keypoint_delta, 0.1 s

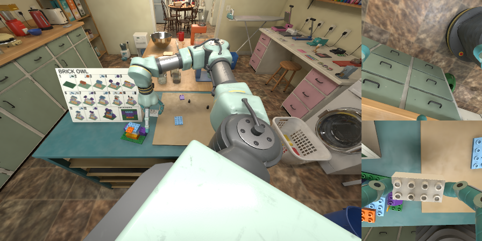R -144 459 422, 0 100 1, 85 0 -53, 115, tips 0 -48 145, 32 19 146, -96 56 128. L -522 339 -226, 0 100 0, 59 0 81, 142, tips 0 82 147, 71 -41 147, -71 -41 147. Base. Head -54 50. Camera 1434, 0 77 64, 100 0 0

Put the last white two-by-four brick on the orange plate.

R447499475517501501482500501t500510499i493489497m499501499 L500500500500500500500501500 B500500500
